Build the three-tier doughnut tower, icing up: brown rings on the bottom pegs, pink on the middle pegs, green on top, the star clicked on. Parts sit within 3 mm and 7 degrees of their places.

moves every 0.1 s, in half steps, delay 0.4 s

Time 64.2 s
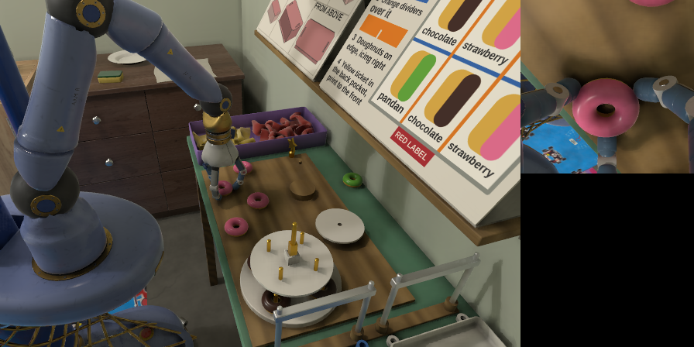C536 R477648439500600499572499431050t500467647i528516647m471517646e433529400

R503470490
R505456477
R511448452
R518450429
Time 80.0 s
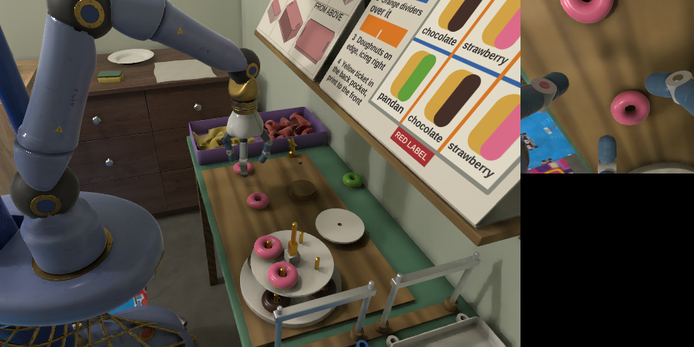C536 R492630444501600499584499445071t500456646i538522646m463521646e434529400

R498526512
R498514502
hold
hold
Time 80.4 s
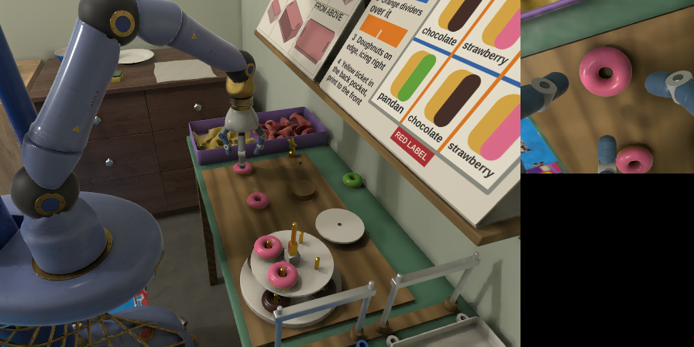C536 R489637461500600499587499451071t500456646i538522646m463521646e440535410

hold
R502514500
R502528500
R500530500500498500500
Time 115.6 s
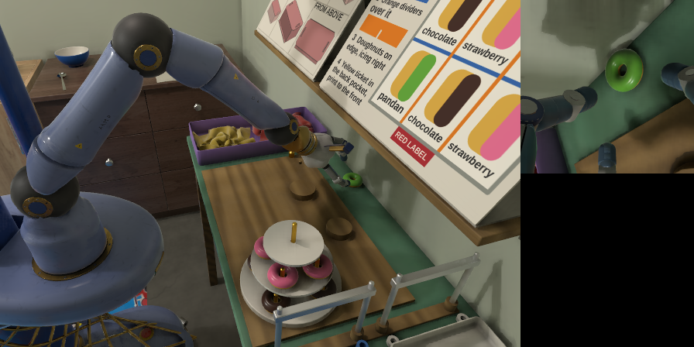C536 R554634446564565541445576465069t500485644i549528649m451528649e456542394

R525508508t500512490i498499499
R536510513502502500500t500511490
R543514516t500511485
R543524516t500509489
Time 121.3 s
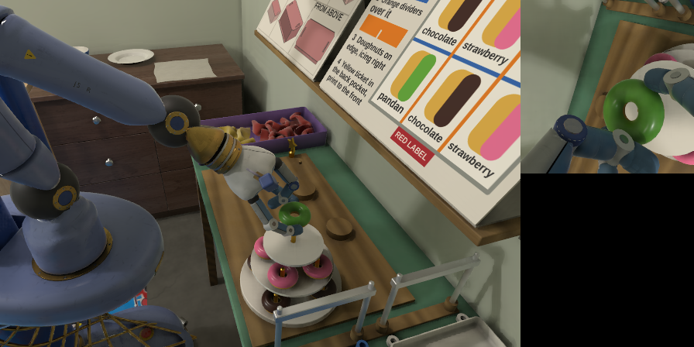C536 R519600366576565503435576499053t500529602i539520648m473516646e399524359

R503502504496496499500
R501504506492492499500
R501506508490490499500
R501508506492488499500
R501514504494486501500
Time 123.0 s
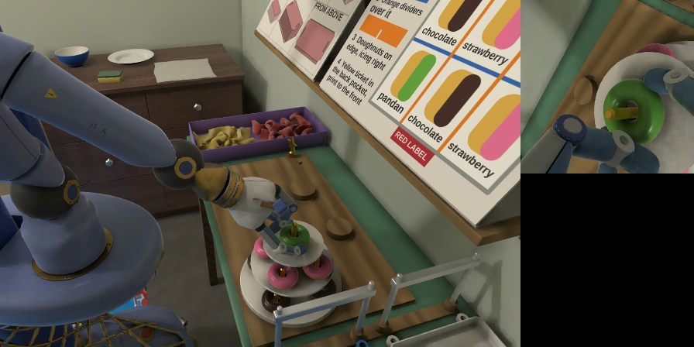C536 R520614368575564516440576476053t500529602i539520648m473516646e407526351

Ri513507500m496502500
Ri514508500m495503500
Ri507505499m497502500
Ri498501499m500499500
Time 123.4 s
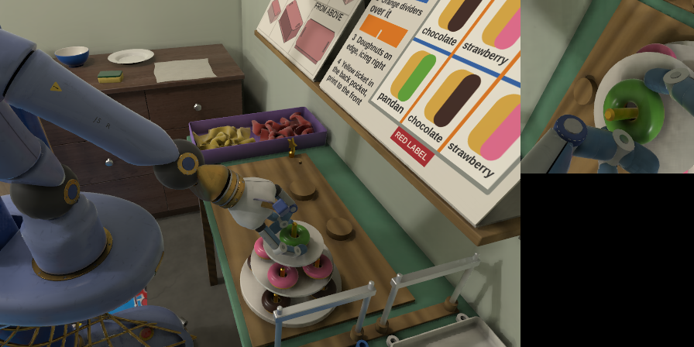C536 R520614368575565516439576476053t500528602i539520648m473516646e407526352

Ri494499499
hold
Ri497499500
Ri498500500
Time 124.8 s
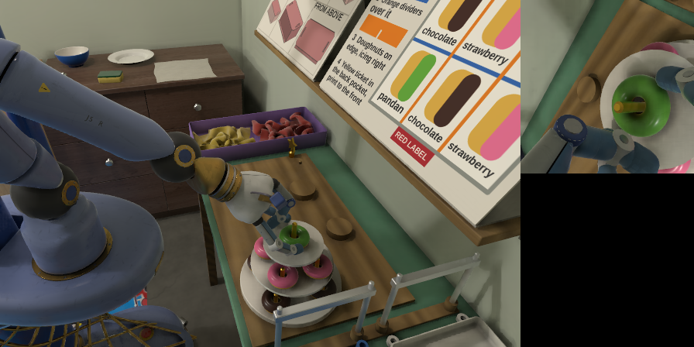C536 R518611369575565516439576476061t500528602i546526647m470517646e403528346

hold
hold
hold
hold
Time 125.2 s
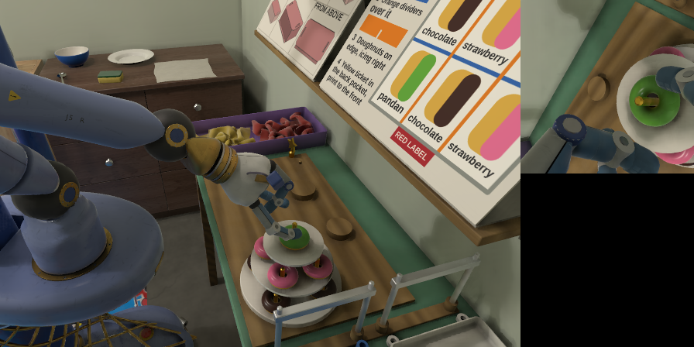C536 R517602369575565515439576476061t500529602i546526647m470517646e398533337

R499484504502500502500t500473532i480488500m504497501
R500470512503498504500t500451542
R504474526505496509500t500453536m504498500
R508486543510492517500t500464517i492496499
R509502561515490522500
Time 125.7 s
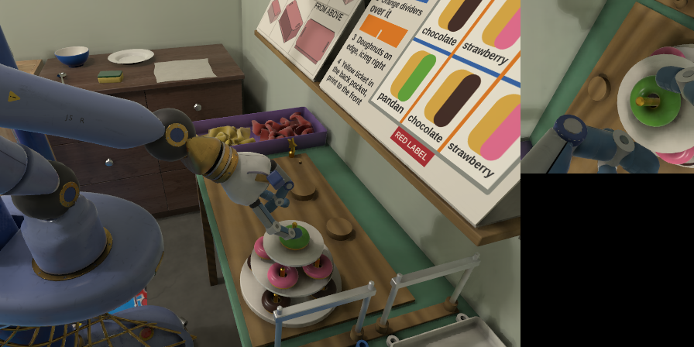C536 R517602370575565516439576476061t500529602i546526647m470517646e398533337

R508516574518488526500t500491503e578536467
R510526581518488528500e589538471
R511534579520488527500e592536483
R512538583520488527500e594536495
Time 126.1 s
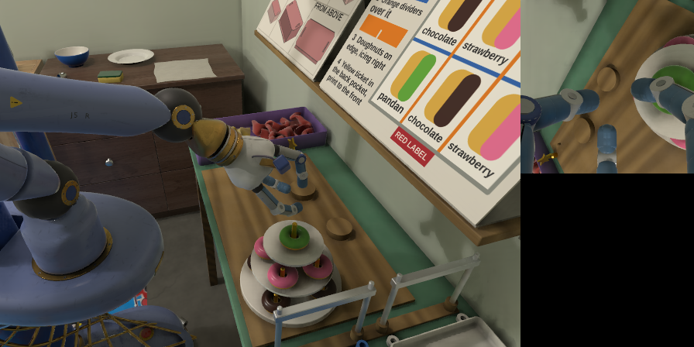C536 R518598375569569521435572478037t500480644i527515647m474515647e401538330

R514540583520486527500e595540501
R514542583522486527500
R512542581522488527500
R510540581522488527500
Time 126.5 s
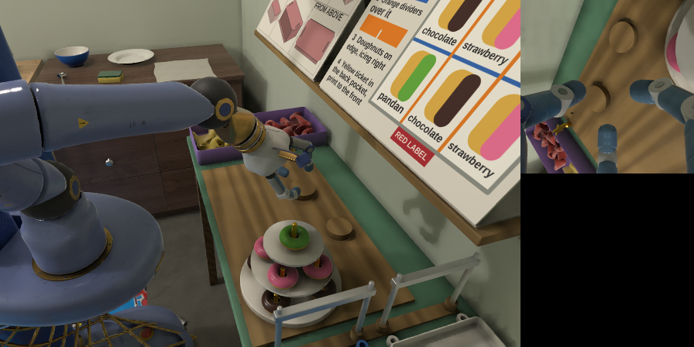C536 R519603392552577536423561481042t500471647i526515647m475515646e419546325

R510540583522488527500
R512542583520488527500
R514542583520486527500
R514540587522488527500
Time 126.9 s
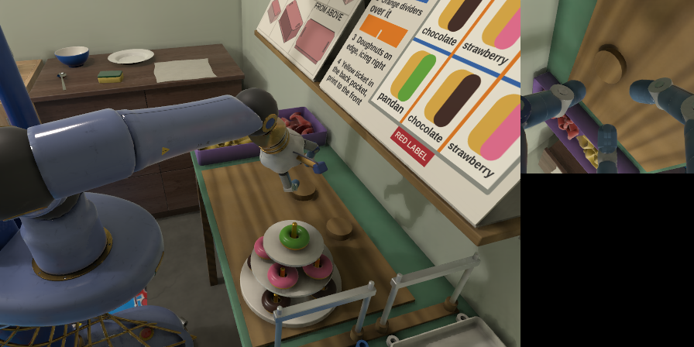C536 R522613411531579553413546481043t500471647i526515647m475515646e440555326

R515538589522488527500
R520534594518488528500
R524532598516488528500
R522524600512488525500
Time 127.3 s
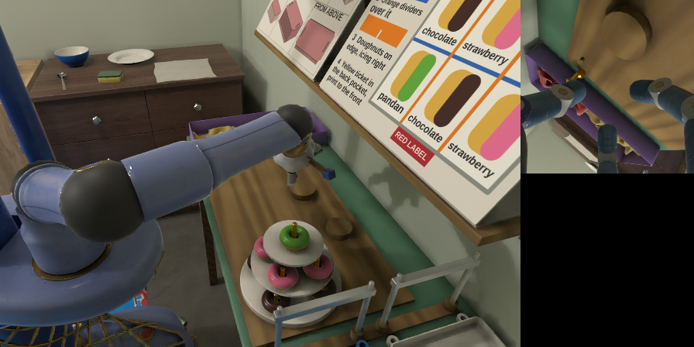C536 R524622430508574566407530478042t500471647i526515647m475515646e459570331

R520516596509490523500
R514512583505494518500
R507510566499496510500
R500508544499498504500
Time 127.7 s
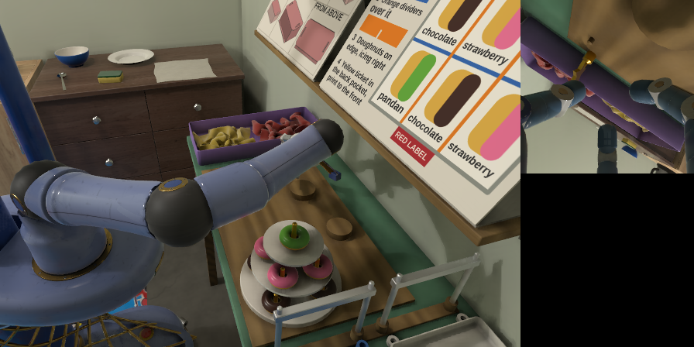C536 R527629450486564576405513472042t500471647i526515647m475515646e476587347

R497508525
R497504508500500500500
hold
hold
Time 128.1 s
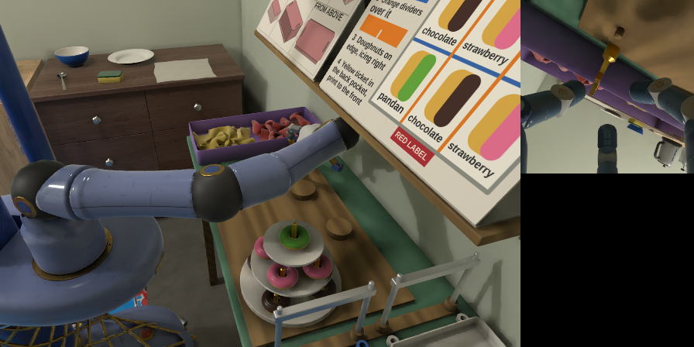C536 R530633468472558576406500465042t500471647i526515647m475515646e484594368

hold
R497506510
R493514521
R488520530
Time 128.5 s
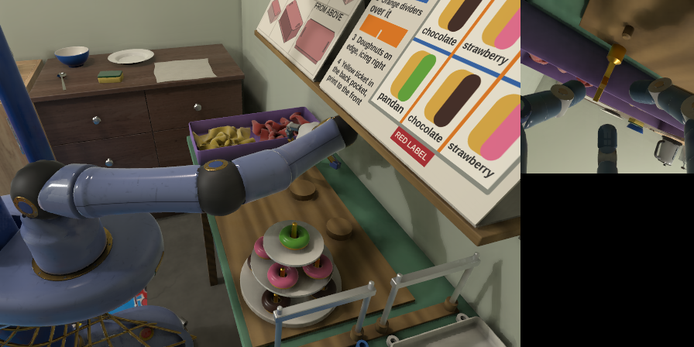C536 R529634472471558576406499465042t500471647i526515647m475515646e485595371

R488522530498500498500
R492520525
R492512517
R497506508
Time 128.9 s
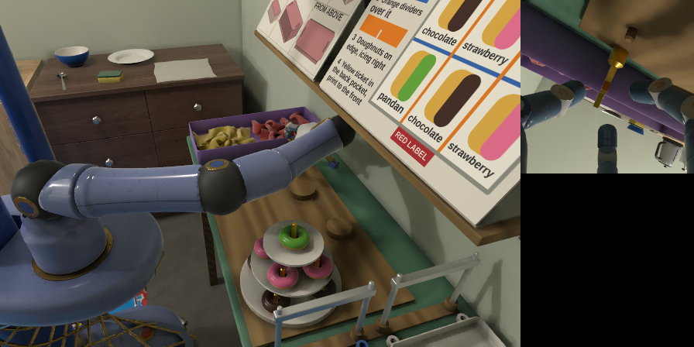C536 R528636475471558576406499465042t500471647i526515647m475515646e485596373

hold
R500500500
hold
Rt500504500i498498500m502499500
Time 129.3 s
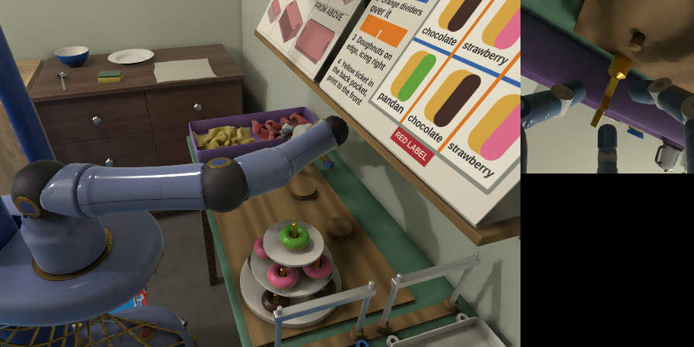C536 R526639480471559575406500465042t500471647i526515647m475515646e485597376

Rt500506500i496497500m504498500
Rt500506500i496497500
Rt500506500i495498500m504498500
Rt500506500i495498500m504497500
Rt500506500i495498500m504497500
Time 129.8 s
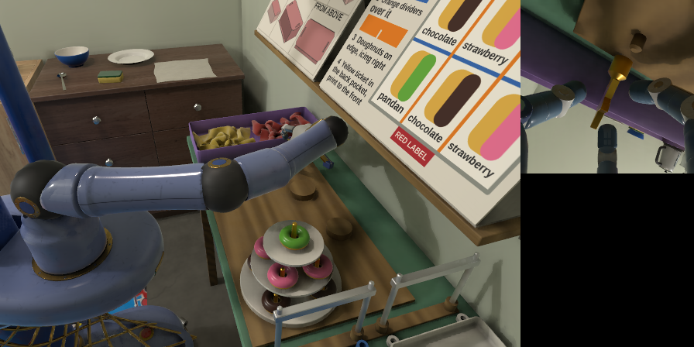C536 R526640480472559575406500465040t500473647i525514647m475514646e485597376

Rt500506500i496497500m504497500
Rt500506500i496497500m504498500
Rt500506500i496497500m504498500
Rt500506500i495497500m504498500
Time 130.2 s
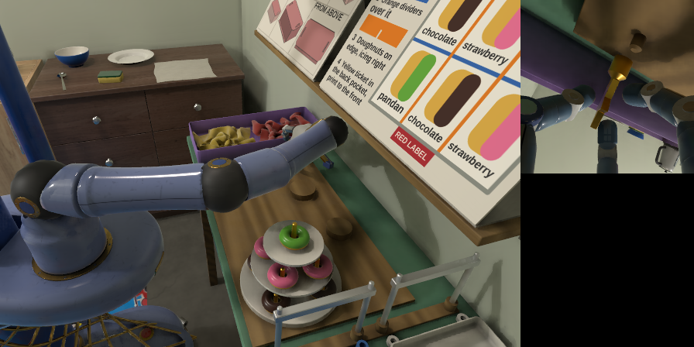C536 R526640480472559575406500465027t500481647i519511647m480512647e485597376

Rt500506500i495497500m504498500
Rt500501500i495497500m501500500
Rt500509495i491494494m510494494
Rt500516490i482489487m519488487
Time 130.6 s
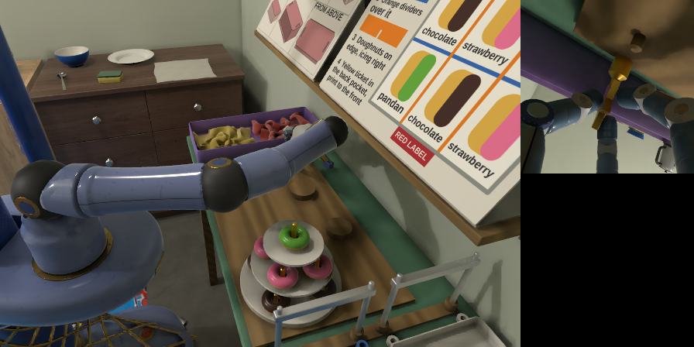C536 R526640480472559575406500465016t500488647i515508647m484509647e485597376

R500498500t500523485i476485481m525484481
R500492500i481485484m518485486
R498484498i484484486m514485489
R495470491502502500500t500520487m513485489
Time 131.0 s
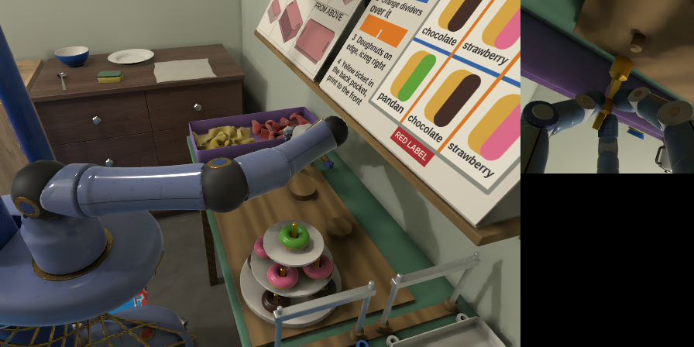C536 R526640480472559575406500465008t500490647i510507646m488508646e485597376

R493458479504504499500t500521487i485483486m512484489
R488454455506506499500
R482460432506510501500
R481462410504512501500i486482487m511483490e466480392
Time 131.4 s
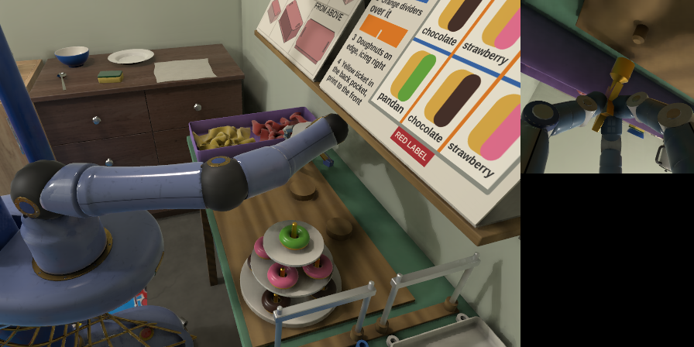C536 R526637480472559576406500465002t500491646i506507644m494508643e485596376

R484464399504514499500
R487462393502514500500
R489460393500512502500
R489458395498512502500t500522486i487482487m510483490
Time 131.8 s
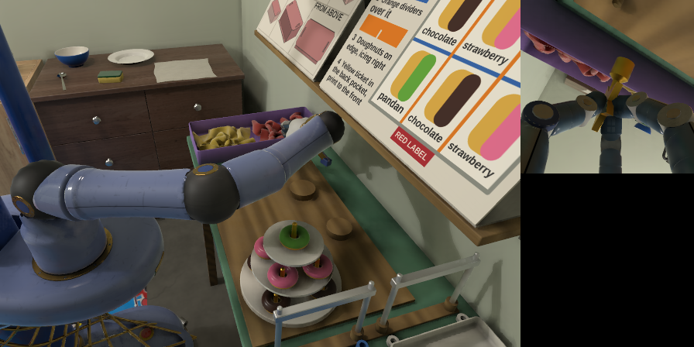C536 R523628468477556580404501472002t500491646i506507644m494507643e482591362

R489456396498512502500
R492456398496512501500t500523485i488482487m509483490
R494456400496512501500
R492456400498512502500i488481488m508483491
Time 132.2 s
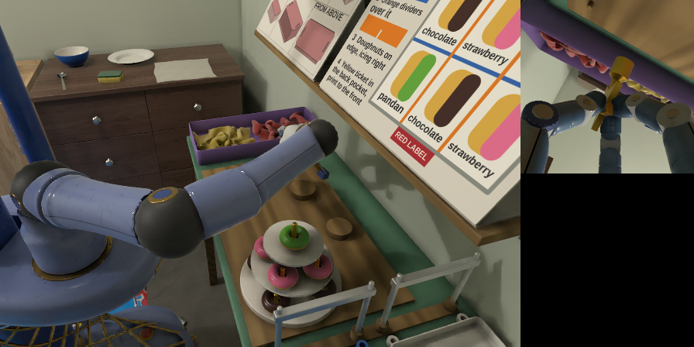C536 R521620446487555582402502482002t500491646i506507644m494507643e472585340

R492456398498512502500
R492456398498512502500
R492454398498512502500i490481488m507483492
R493458398498512502500
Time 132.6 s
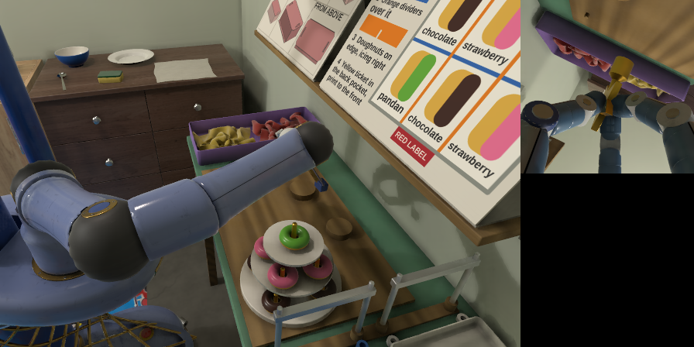C536 R519610424495557582400502493002t500491646i506506644m494507643e458579325

R496460400498514502500
R495462398498514500500t500524484m506483492
R493462396498512500500
R493468398500512502500i491481489m505483493
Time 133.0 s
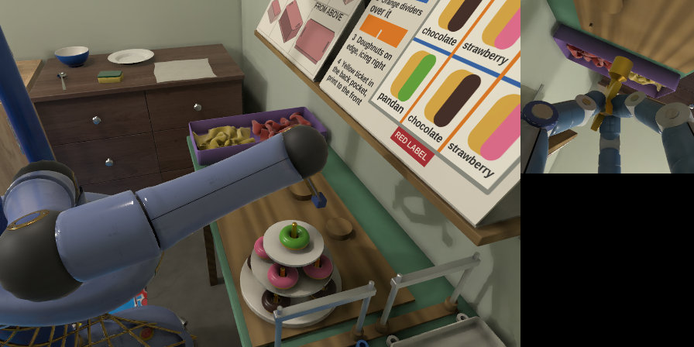C536 R518601402503558581400501503002t500490647i506506644m494506643e444575316

R496478402500512502500
R498498417500510500500
R499516439500508500500i492481489m504483493
R499524466
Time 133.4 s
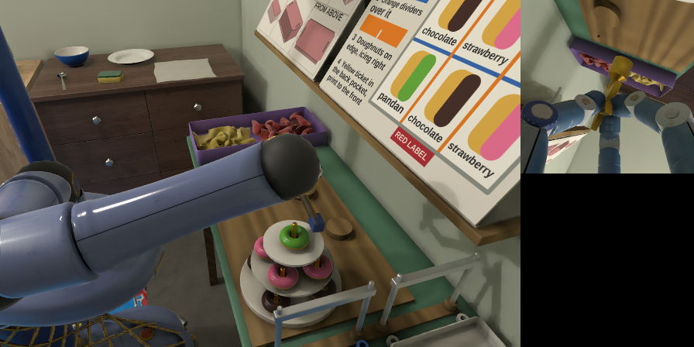C536 R517593380511559580401500513002t500490647i506506644m494506644e433572311

R500522488
R502514498
hold
hold
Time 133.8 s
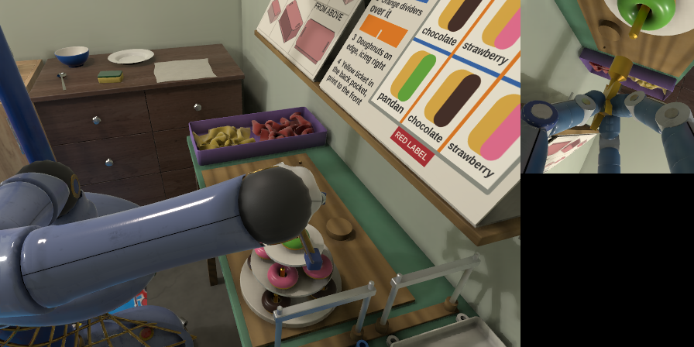C536 R516594364517559579402500521002t500490647i506505644m494506644e426574308

Rt500525483
hold
R500500502498496500500
R500500502498492500500
R504500501498484500500
R504500499496478501500
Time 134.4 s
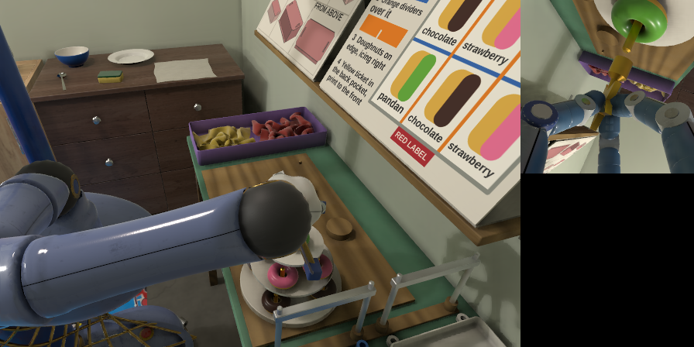C536 R516596363517559579402500520002t500490647i506505644m494506644e426575307

R504500501496472501500
R505500503498468498500
R507500503500468498500
R507502503502470500500
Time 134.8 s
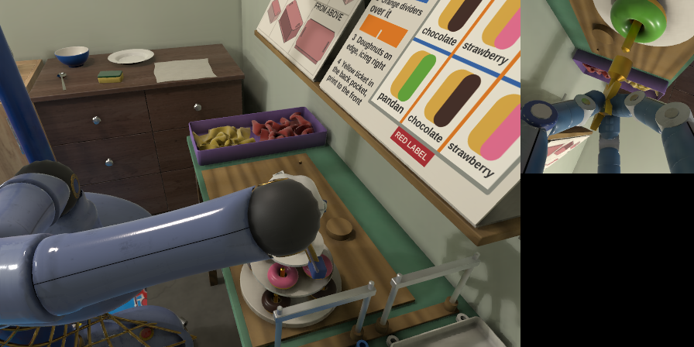C536 R516596363511560579401500514002t500490647i506505644m494506644e429575308

R505502503502476500500t501526482i492481490m503483493e548518521
R502502502500484500500
R500510500500492500500e521518505
R500516500500496500500e508522499
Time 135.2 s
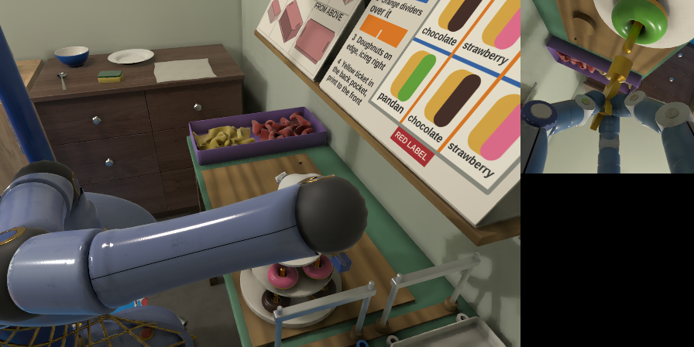C536 R517596364494561579400501492002t500490647i506505644m494506644e441577313

R500512500
hold
hold
hold
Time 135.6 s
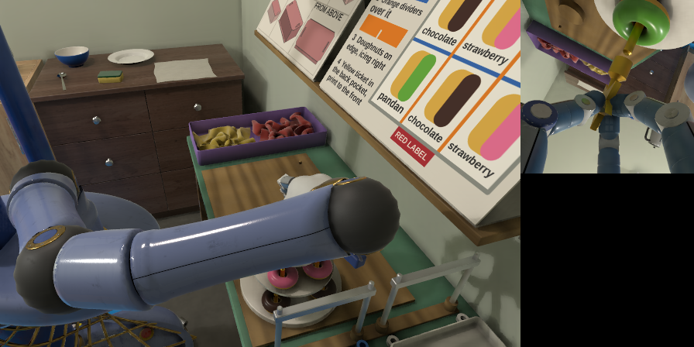C536 R517597364484560578402501479002t500490646i506505644m494506644e448581316

R500500500
R500504500
R500506500
R500506500
R500506500
R500506500
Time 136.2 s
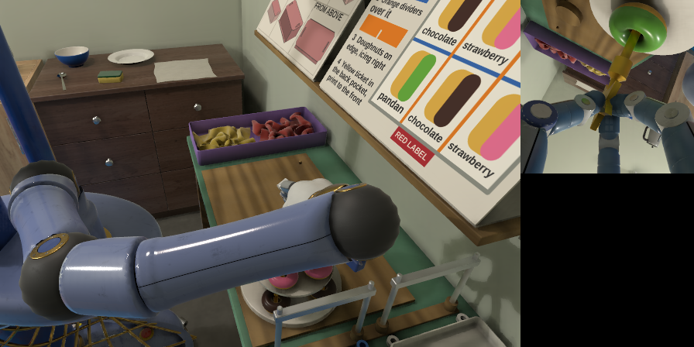C536 R517599364484560578402501479002t500490646i506505644m494506644e448583315

R500504500
R500504500
R500506500
R500506500
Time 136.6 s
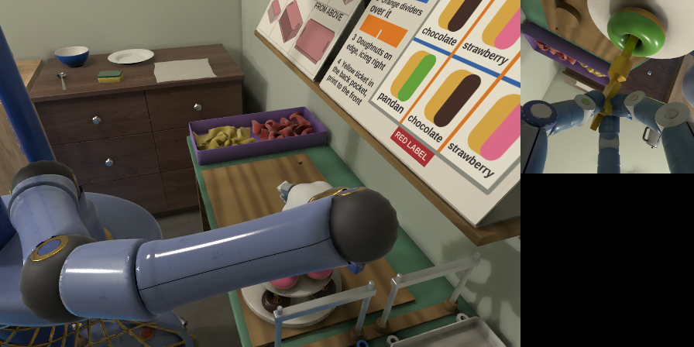C536 R517600364484560578402501479002t500490646i506505644m494506644e448583315

R500506500
hold
hold
R500500502
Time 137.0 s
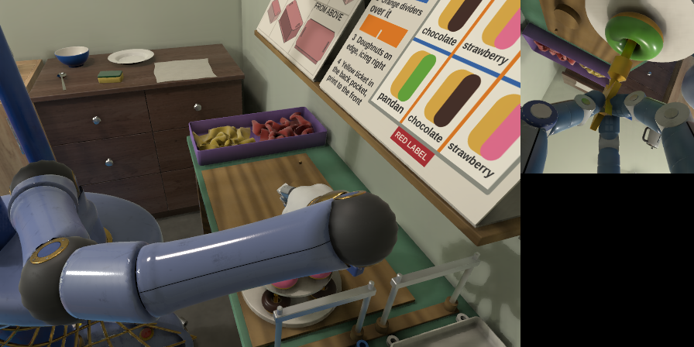C536 R517602364484560578402501479002t500490646i506505644m494506644e448584315

R500496502
hold
hold
Rt500521487i492489493m505491496
Rt500507496i498495498m501496499
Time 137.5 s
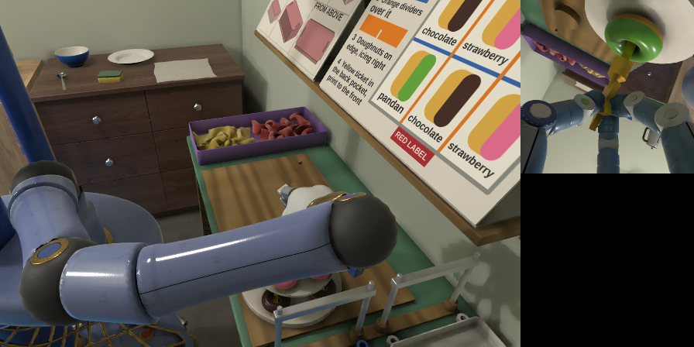C536 R517602364484560578402501479002t500489646i506505644m493505644e448584315

Rt500499500i501500500m499500500
Rt500498500i501500500m498500500
Rt500498500i501501500m498501500
Ri502501500m497501500
Rt500494499i506502500m493502500
Rt500489500i514506501m485506502
Rt500484500i518508501m482509502
Ri514507501m486507502
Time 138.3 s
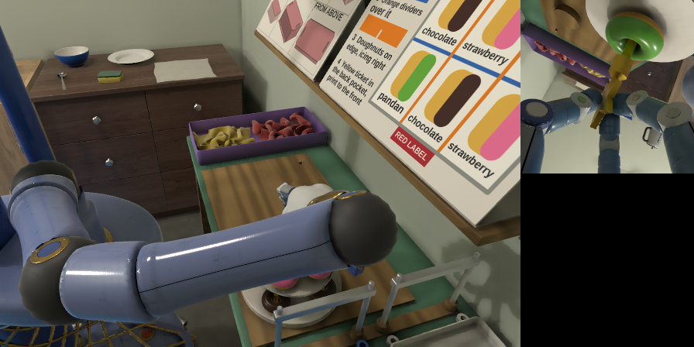C536 R517601364484560578402501479007t500486647i507507645m492507644e448584315

Rm493504501
Ri504502501
hold
R501496492500502500500
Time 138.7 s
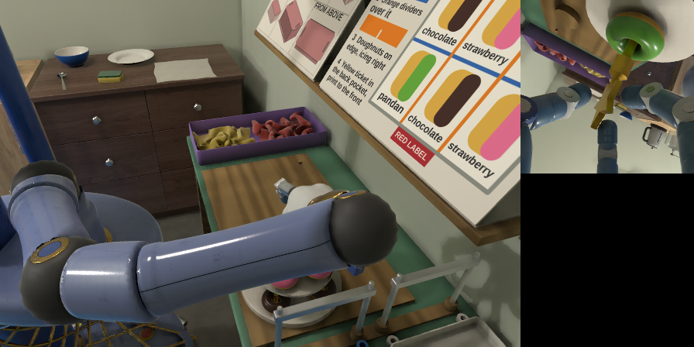C536 R517601364484560578402501479035t500474647i521513646m478513646e448584315

R502490484500506500500
R503482475500512500500e487500492
R504478471500516500500
R499476468500522500500
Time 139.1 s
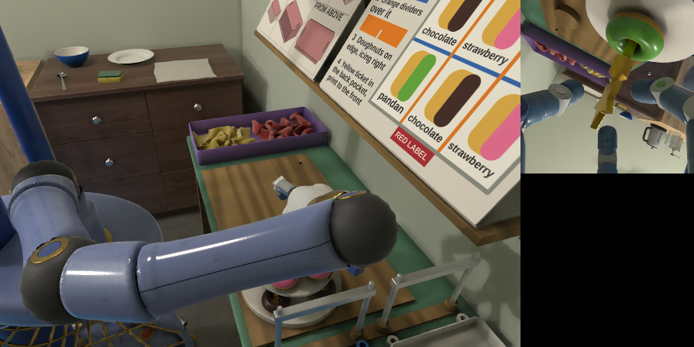C536 R518601364484560578402501479046t500469647i527516647m473516646e448584315

R491474467500528500500
R475474463500530500500
R462478461500530500500
R454484464502528500500
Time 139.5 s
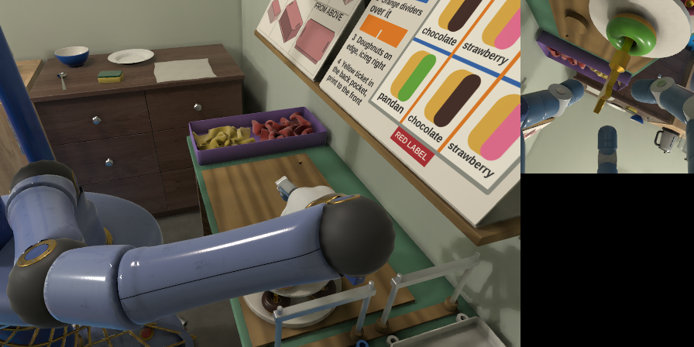C536 R518598358492560579401501489046t500469647i527516647m473516646e446583314

R453488470502524500500
R463492479500518500500
R474496486500512500500
R487498492500506500500
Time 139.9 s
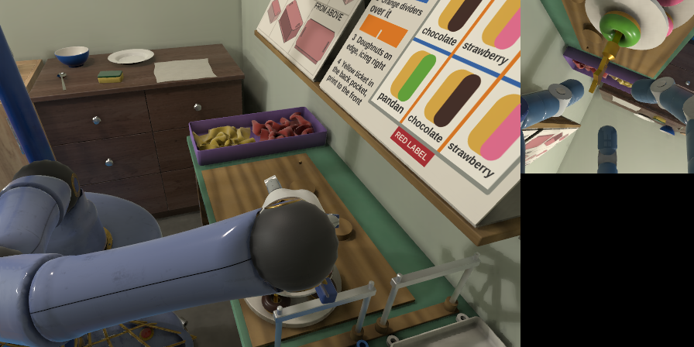C536 R513593350509560579401501511046t500469647i527516647m473516646e432580307

R495500497
hold
hold
R498510502498502502500t500497500i502501500m497501500
